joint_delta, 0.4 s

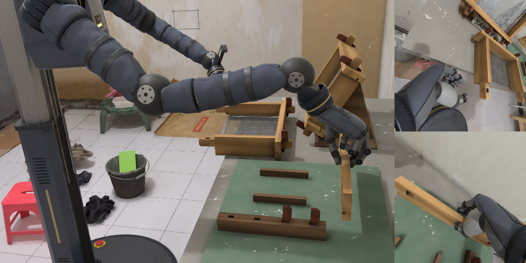R joints 49 24 -8 52 20 -64 4, 721 -415 938, 0 1 -100, 98 -21 0, 11, tips 15 34 124, 24 60 125, 6 60 125, -10 43 56, -22 42 51. L joints 27 57 -60 86 -57 34 -161, 469 197 844, -24 -90 -37, -86 3 50, 24, tips 15 -27 124, 21 -67 125, 4 -66 125, -13 -67 122, -28 -69 109. Torso joints 772. Camera 472 -1287 1413, -7 91 -41, 100 4 -8

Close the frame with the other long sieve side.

R478523508597556426442489t502521492i499489496m499489495r500500500l500500500 L500500500501500499500501t500500500i500500500m500500500r500500500l500500500
